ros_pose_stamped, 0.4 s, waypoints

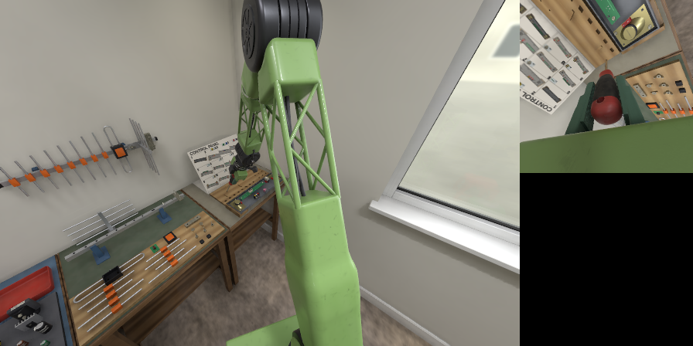R 782 100 205, 42 28 -87, -89 -7 -45, 33. Base. Camera 25 170 760, 79 -23 -56, -28 -96 0
pose: {position: {x: 0.7823, y: 0.1001, z: 0.2049}, orientation: {x: -0.727, y: 0.635, z: -0.069, w: 0.250}}
gripper: {position: 0.0325}
base: {forward: 0.0000, left: 0.0000, turn_left: 0.000}

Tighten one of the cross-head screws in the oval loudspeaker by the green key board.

pose: {position: {x: 0.7886, y: 0.0993, z: 0.2072}, orientation: {x: -0.802, y: 0.553, z: -0.082, w: 0.209}}
gripper: {position: 0.0005}
